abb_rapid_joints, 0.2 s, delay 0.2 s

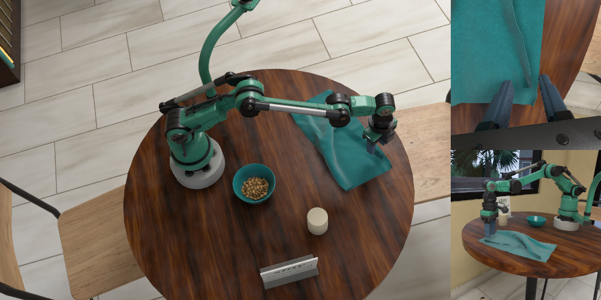R joints -30 63 110 0 90 53, 402 238 792, 0 1 -100, 38 93 0, 30. Camera 560 -387 1866, -39 35 -85, 84 52 -17
MoveAbsJ [-30.4,63.4,109.7,0.4,89.9,52.6], vmax, fine, tool0;
g_MoveTo 29.8;

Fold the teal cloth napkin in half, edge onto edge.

MoveAbsJ [-30.3,68.3,113.2,0.4,89.9,50.3], vmax, fine, tool0;
